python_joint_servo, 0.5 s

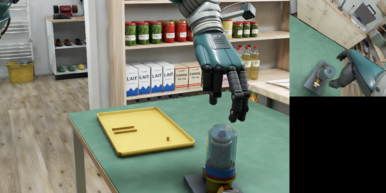R joints -18 134 -25 83 104 -66 108, 377 -657 204, 0 0 -100, -40 -92 0, 80, tips 15 -1 124, 24 94 126, 6 95 125, -10 41 61, -22 40 55. Torso joints 631. Base. Camera -123 -1050 411, 59 75 -29, 79 -62 0
arm.servo_j([-0.316, 2.338, -0.436, 1.454, 1.818, -1.148, 1.883])
arm.gripper.move(0.080)
arm.move_thumb(0.015, -0.001, 0.124)
arm.move_index(0.024, 0.094, 0.126)
arm.move_middle(0.006, 0.095, 0.125)
arm.move_ring(-0.010, 0.041, 0.061)
arm.move_little(-0.022, 0.040, 0.055)
torso.move(0.631)
base.move(0.000, 0.000, 0.000)

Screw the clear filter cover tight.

arm.servo_j([-0.211, 2.329, -0.364, 1.383, 1.795, -1.317, 1.776])
arm.move_index(0.024, 0.094, 0.125)
arm.move_middle(0.007, 0.095, 0.126)
arm.move_ring(-0.010, 0.040, 0.065)
arm.move_little(-0.022, 0.039, 0.058)
